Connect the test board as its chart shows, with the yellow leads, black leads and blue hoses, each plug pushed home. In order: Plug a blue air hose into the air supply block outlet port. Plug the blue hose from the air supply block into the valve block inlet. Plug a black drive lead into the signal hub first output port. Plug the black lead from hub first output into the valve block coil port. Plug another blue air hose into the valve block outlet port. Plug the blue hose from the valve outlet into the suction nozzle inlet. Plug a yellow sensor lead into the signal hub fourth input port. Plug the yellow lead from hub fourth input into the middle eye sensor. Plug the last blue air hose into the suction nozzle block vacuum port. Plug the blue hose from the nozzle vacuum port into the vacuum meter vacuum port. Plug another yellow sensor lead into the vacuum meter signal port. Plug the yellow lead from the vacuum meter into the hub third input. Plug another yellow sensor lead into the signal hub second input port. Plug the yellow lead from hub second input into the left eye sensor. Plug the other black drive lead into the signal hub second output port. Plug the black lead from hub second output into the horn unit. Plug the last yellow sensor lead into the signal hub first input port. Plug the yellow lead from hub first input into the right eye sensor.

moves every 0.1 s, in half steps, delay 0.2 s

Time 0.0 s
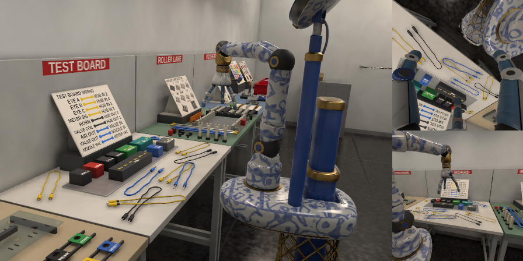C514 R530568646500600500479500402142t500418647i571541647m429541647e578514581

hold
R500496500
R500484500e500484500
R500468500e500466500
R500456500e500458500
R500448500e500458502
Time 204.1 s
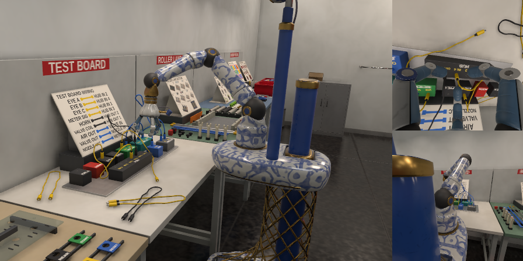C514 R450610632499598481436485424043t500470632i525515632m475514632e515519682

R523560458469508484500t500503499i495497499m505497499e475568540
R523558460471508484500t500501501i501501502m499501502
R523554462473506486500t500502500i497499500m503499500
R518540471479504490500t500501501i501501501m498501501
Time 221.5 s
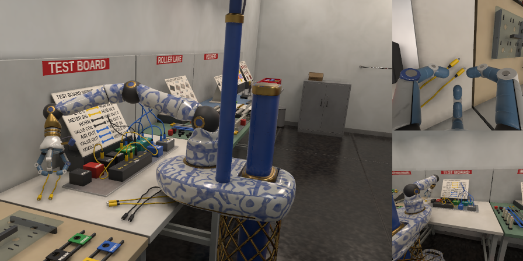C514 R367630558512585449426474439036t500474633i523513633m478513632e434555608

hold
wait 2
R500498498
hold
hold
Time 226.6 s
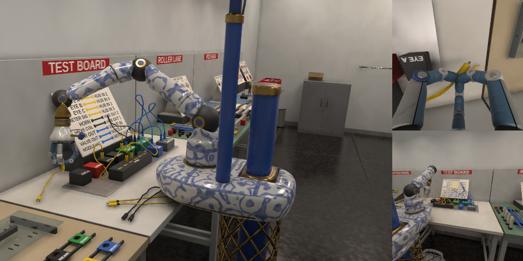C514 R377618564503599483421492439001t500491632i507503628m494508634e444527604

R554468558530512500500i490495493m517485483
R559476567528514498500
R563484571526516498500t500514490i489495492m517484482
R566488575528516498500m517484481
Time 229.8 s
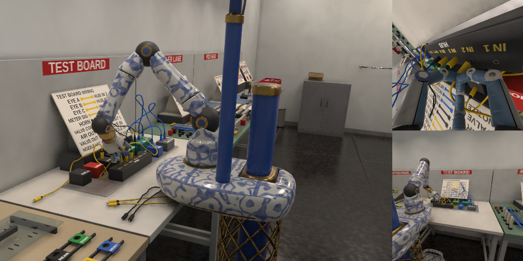C514 R420625617514570570408535484001t500492633i507503629m496508635e451513591

R514496479478498502500t500513491i490496493m515485483
R514498479480500502500t500514489i488495491m517484480
R509498489488500503500t500515489i488494490m519483479
R502500496494500502500t500513490i489495492m518484481
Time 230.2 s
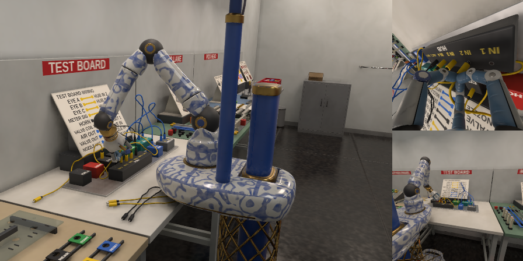C514 R422625613512578561407531480001t500492633i506503629m495509635e456509593

Rt500515489i488494491m519483479
hold
hold
R502506498490500499500i488494490
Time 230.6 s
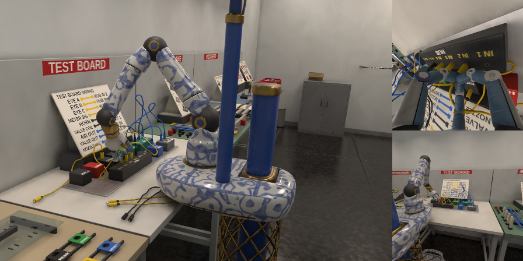C514 R422625612512580558407529479001t500492633i506503629m495509636e458508593

R502512498482500501500
R500516500484500503500
R500520498490500501500
R500520496494500500500
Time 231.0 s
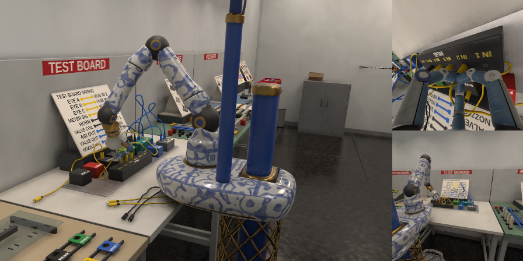C514 R422626612511585551406526476001t500492633i506503629m494508636e460507596

R502524496
R502524496
hold
hold
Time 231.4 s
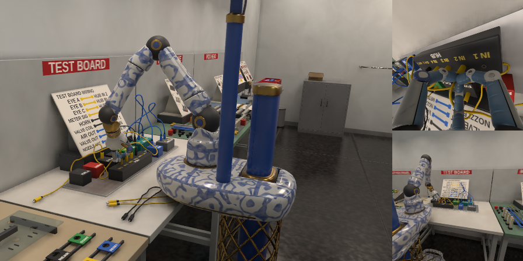C514 R422627612510586550406525476001t500491633i505503628m493508636e460507596

hold
R504512498
R504506498i490494492
R504504498t500511492i493496495m517487484
R502502498t500504496i499499500m507493492
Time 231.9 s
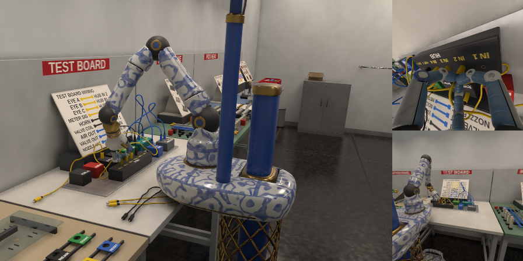C514 R422627612510586550406525476001t500491633i505503628m492508636e460507596

Rt500493499i508505503m494500496
Rt500489500i511506504m490502497
R502502498t500488500i510506503m490502497
Rt500494501m491503499
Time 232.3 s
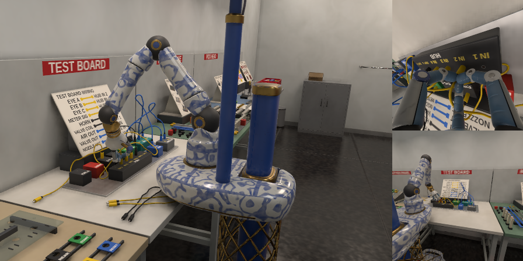C514 R422627612511586549406525476006t500489632i508505630m490508633e460507596

Rt500499500m494502499
R500498500t500499500i503502501m494502500
R500492498t500496500i505503501m493504500
R498484496i505503500m494504500
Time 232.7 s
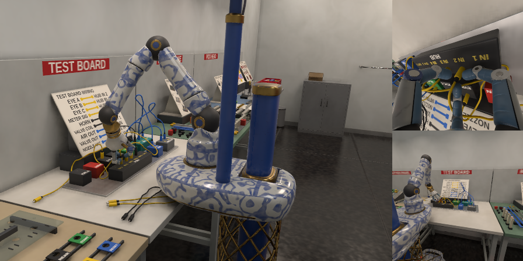C514 R422627612511586549406526476024t500480633i516509632m481510631e460507596

R497466492t500497500
R495450482t500498500m497502501
R493444455i501501500
R487444429498500500500t500497500i502501500m498501501
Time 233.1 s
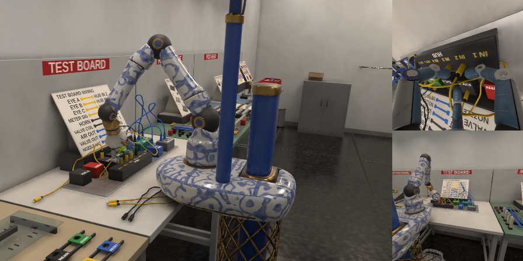C514 R422622610511586549406525475035t500476633i521512633m475514631e464503594

R476450422494502502500t500498500m502499501
R465460429486502503500t500496500i503502500m501500501e503496492
R448474440477502506500m501500500e495504510
R432486449469504510500t500497500i503502500
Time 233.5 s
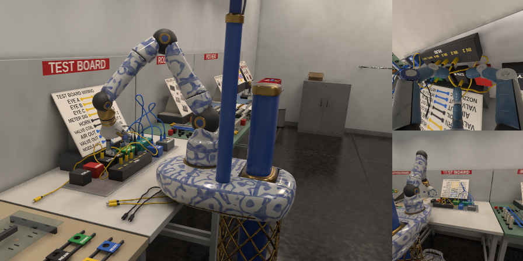C514 R418610595510588546406523475039t500474633i522513633m474515633e467500589

R424492450465504511500t500497500i503501500m498501500
R421492452463504511500t500498500
R419496452463504511500t500497501i503502501m497502501
R419502452463502511500
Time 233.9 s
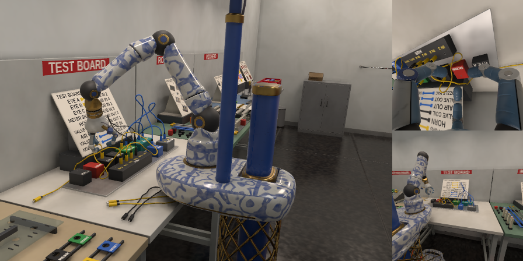C514 R403607582504597525404511474044t500470633i526515633m474515633e463504593

R425514454463502511500i502501501
R431526461463504511500t500501499i499499499m501499499
R438540465463504511500t500503498i496497498m504497498
R442552468463504511500t500502499i498499499m502499499e466562550
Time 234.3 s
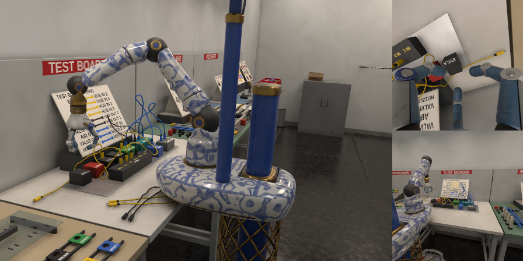C514 R386608571497600498403497475049t500468634i528516634m472516633e454513600

R444556470463504511500t500501499i498499499m502499499e466572554
R446556472463504511500t500505498i493496497m507496497
R446558472463504511500t500502501i497499501m503498501
R450556474467504510500t500502501i498499501
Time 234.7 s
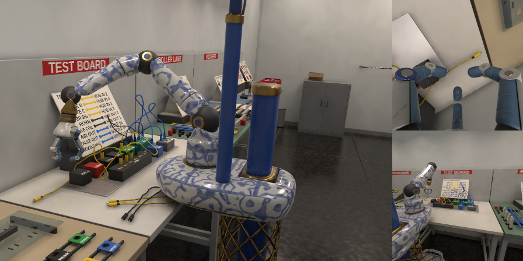C514 R373619562490595471403484480043t500470632i525515632m475515632e446528609

R461542481475504508500t500502501i500500501m500500501
R475526488483504507500t500506498i494496497m506497497
R490514495490502503500t500501500i499499500m502499500
Ri501501501m499501501
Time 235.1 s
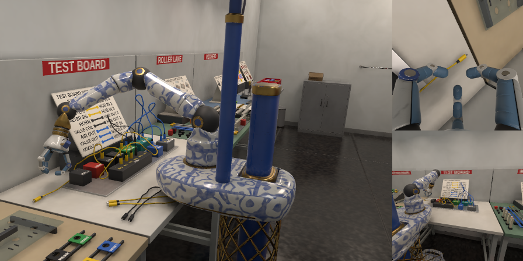C514 R363629556484587452404475487036t500474632i522513632m478513632e441542615

Ri503502502
R500500500
R498504498t500503500i498499500m502498500
R497522486t500506500i496497500m504497500
